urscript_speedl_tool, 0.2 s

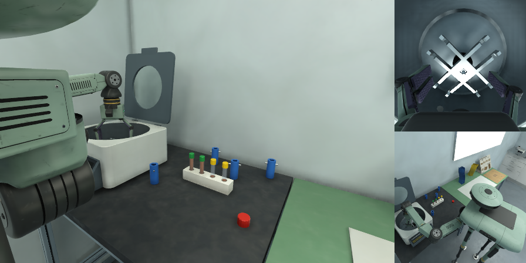R -342 267 791, 0 100 0, 98 0 21, 113. Base. Camera 385, 1 27 96, 100 -2 0

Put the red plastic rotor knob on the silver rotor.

speedl(in_tool([-0.001, -0.002, -0.145, 0.00, 0.00, 0.00]), a=5)
rq_move(15)
set_base([0.000, 0.000, 0.00])
